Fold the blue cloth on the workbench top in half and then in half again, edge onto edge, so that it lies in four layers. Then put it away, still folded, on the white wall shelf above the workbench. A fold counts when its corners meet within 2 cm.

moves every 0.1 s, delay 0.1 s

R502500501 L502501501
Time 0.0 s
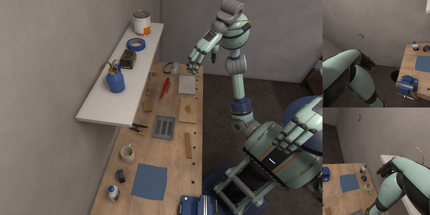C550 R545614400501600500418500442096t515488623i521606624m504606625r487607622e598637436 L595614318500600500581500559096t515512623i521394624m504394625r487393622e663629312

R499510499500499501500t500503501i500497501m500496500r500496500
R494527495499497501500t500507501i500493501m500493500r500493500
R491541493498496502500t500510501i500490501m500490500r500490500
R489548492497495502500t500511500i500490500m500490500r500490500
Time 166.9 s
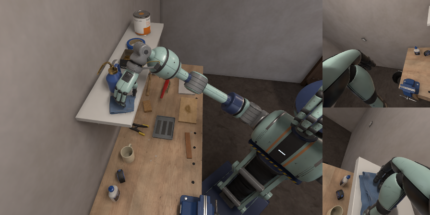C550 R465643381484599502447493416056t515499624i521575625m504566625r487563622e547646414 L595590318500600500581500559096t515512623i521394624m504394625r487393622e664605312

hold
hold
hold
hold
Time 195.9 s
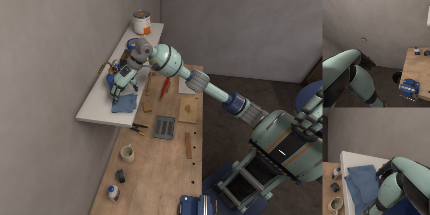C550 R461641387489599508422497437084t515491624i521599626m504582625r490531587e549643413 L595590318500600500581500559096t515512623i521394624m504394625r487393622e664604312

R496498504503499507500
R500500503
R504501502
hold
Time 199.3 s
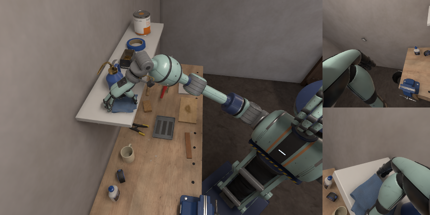C550 R459647376494600502407495464096t515489623i521606624m504606625r490531587e546648413 L595590318500600500581500559096t515512623i521394624m504394625r487393622e664604312

Ri500497500m500492500
Ri501496501m500483501
Ri501495501m500483501
Ri500493501m500489500
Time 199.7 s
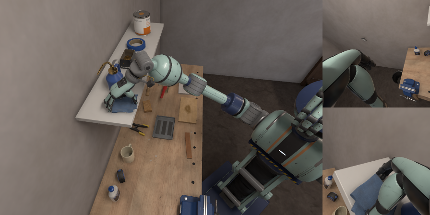C550 R459647375495600502407496464092t515489623i522601625m504591626r490531587e546648413 L595590318500600500581500559096t515512623i521394624m504394625r487393622e664604312

hold
Ri500495500
Ri500495500
Ri500495500
Ri500496500
hold
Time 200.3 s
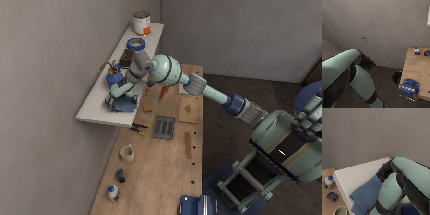C550 R459647375495600502407496464084t515489623i521590626m504587625r490531587e546648413 L595590318500600500581500559096t515512623i521394624m504394625r487393622e664604312

hold
Ri500506500m500505500
Ri499501501m500517499
Ri499501501
Ri500501501m500512500
Ri500504500
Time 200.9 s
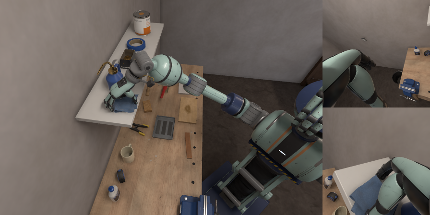C550 R459647375495600502407496464094t515489623i520593626m504603625r490531587e546648413 L595590318500600500581500559096t515512623i521394624m504394625r487393622e664604312

Ri500505499
Ri500506499m500501500
hold
Ri500503500
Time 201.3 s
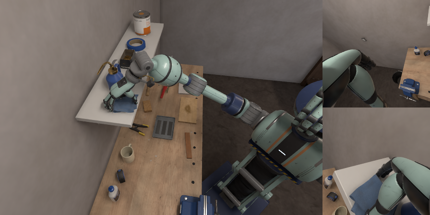C550 R459647375495600502407496464096t515489623i521601626m504606625r490531587e546648413 L595590318500600500581500559096t515512623i521394624m504394625r487393622e664604312

Ri500504499
Ri500505498
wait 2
R503500501
R503498501
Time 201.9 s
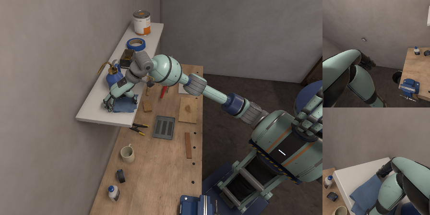C550 R459647375495600502407496464096t515489623i521602625m504606625r490531587e546648412 L595590318500600500581500559096t515512623i521394624m504394625r487393622e664604312

R504496501
R505495501
R505494501
R505492501500501500500
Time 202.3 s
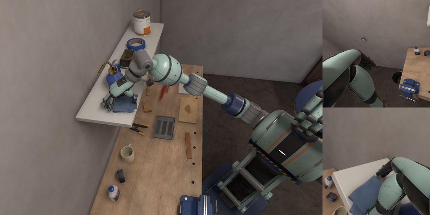C550 R459645375494600502407495464096t515489623i521602625m504606625r490531587e546646410 L595590318500600500581500559096t515512623i521394624m504394625r487393622e664604312

R506490502501503500500
R507490503501505500500
R508494504502508501500
R507500505502509502500
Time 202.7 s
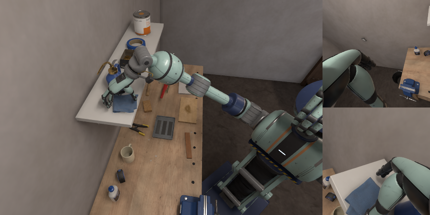C550 R459640376495600503405496469096t515489623i521602625m504606625r490531587e549641404 L595590318500600500581500559096t515512623i521394624m504394625r487393622e664604312

R506503505502506502500
hold
R505502502500501500500
R506502500
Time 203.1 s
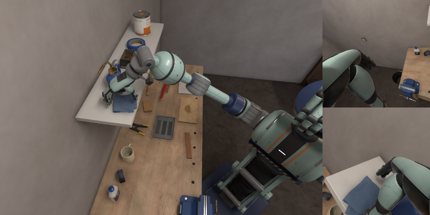C550 R459640378494600506403495476096t515489623i521602625m504606625r490531587e548642407 L595590318500600500581500559096t515512623i521394624m504394625r487393622e664604312

hold
hold
R505502502t510509501i501505498m500493500
Rt519515501m500483501
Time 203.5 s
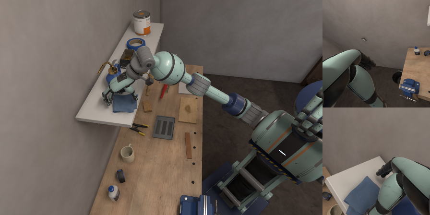C550 R460640377494600506403495477096t516489623i521602625m504606625r490531587e548643407 L595590318500600500581500559096t515512623i521394624m504394625r487393622e664604312

Rt518513500m500483501
Rt510507499i500505498m500484499
Rm500490499
hold
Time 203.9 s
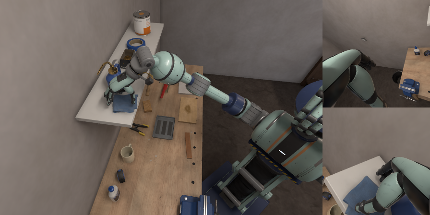C550 R459640377494600506403495477075t535504623i521603625m504585625r490531587e548643407 L595590318500600500581500559096t515512623i521394624m504394625r487393622e664604312

hold
hold
hold
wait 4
R505501501
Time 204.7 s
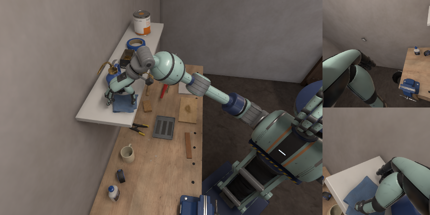C550 R459640377494600506403495477073t535504623i521603625m504582625r490531587e548643407 L595590318500600500581500559096t515512623i521394624m504394625r487393622e664604312

hold
R506501501
hold
hold
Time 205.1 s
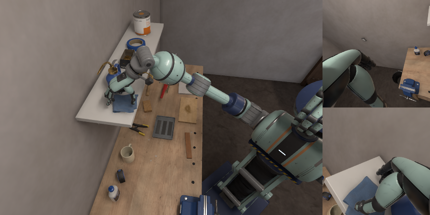C550 R459640377494600506403495477073t535504623i521603625m504582625r490531587e548642406 L595590318500600500581500559096t515512623i521394624m504394625r487393622e664604312

R507502507500493500500
R508503512501486500500
R509503515502483500500
R509503516502483501500
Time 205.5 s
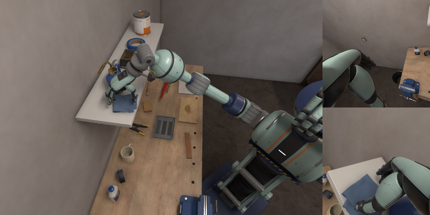C550 R460640381493600507408496462073t535504623i521603625m504582625r490531587e548643410 L595590318500600500581500559096t515512623i521394624m504394625r487393622e664604312

R509503515502484501500
R509504514501484500500
R509505512501484499500
R509508512501485498500
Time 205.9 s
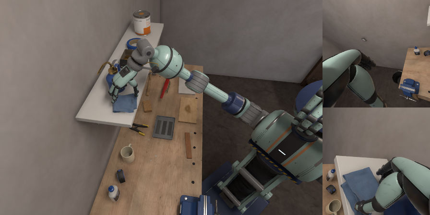C550 R462641386491599507419497441073t535504623i521603625m504582625r490531587e548644414 L595590318500600500581500559096t515512623i521394624m504394625r487393622e664604312

R508511507500491497500
R507513504498497497500
R506511501
R505508501
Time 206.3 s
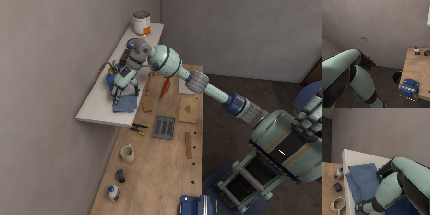C550 R462645388494600505424499435074t535504623i521604625m504582625r490531587e547646415 L595590318500600500581500559096t515512623i521394624m504394625r487393622e664604312

R505505500
R506505500e499498488
R506505500e499498489
R505504502
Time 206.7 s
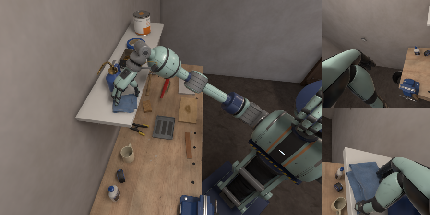C550 R462646388494600505424499435074t535504623i521604625m504582625r490531587e548647417 L595590318500600500581500559096t515512623i521394624m504394625r487393622e664605312

R505504501
hold
hold
hold
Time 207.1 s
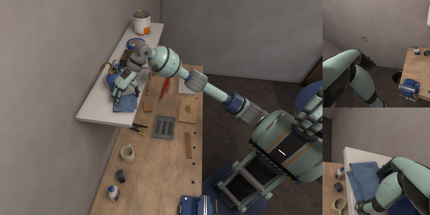C550 R463646388494600505424499435073t535505623i521604625m504582625r490531587e548647417 L595590318500600500581500559096t515512623i521394624m504394625r487393622e664605312

Rt490495501
R504503501
hold
hold
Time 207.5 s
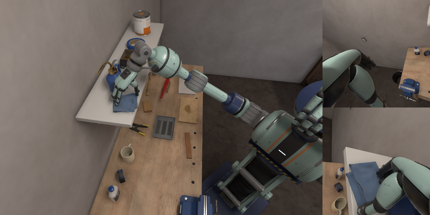C550 R463647388494600505424499435078t526500624i521604625m504582625r490531587e548647417 L595590318500600500581500559096t515512623i521394624m504394625r487393622e664605312

hold
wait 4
Rt489493500
hold
hold
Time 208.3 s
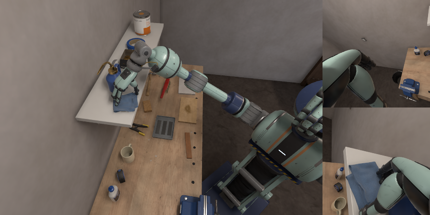C550 R463647388494600505424499435083t517494624i521604625m504582625r490531587e547647418 L595590318500600500581500559096t515512623i521394624m504394625r487393622e664605312

hold
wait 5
R505501501
R505500501500500501500
R505499501
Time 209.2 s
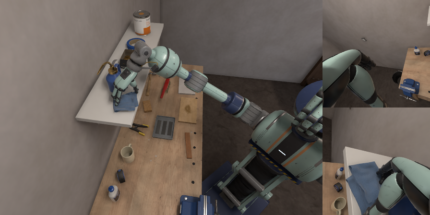C550 R462646388493600505424498435085t515493624i521604625m504582625r490531587e548647418 L595590318500600500581500559096t515512623i521394624m504394625r487393622e664605312

R505499500500500501500
R505497500500500502500
R505496500501500502500
R505495500501500503500
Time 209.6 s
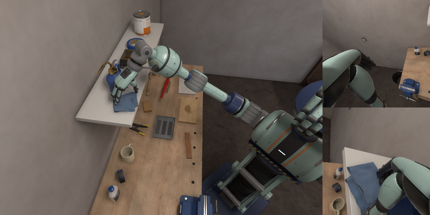C550 R462645388491599506424497435085t515493624i521604625m504582625r490531587e548647418 L595590318500600500581500559096t515512623i521394624m504394625r487393622e664605312

R505495499501500504500
R502494501502500504500
R498493501502501504500
R497493500502501504500
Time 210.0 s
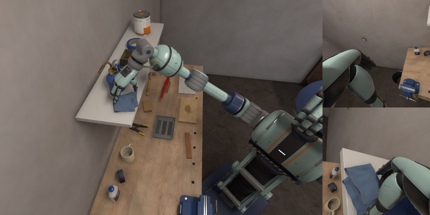C550 R461642388486599508424495435085t515493624i521604625m504582625r490531587e548645417 L595590318500600500581500559096t515512623i521394624m504394625r487393622e664605312

R498495500502501503500
R501498500
hold
R507502501
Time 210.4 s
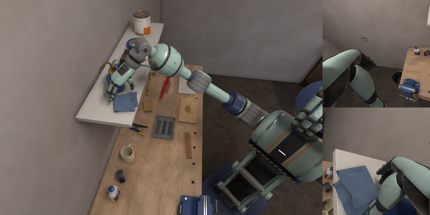C550 R458640388484598510423494436085t515493624i521604625m504582625r490531587e550641410 L595590318500600500581500559096t515512623i521394624m504394625r487393622e664605312

R508503502500500501500
R508503502
hold
Rt512507500i500498501m500492500r500504508
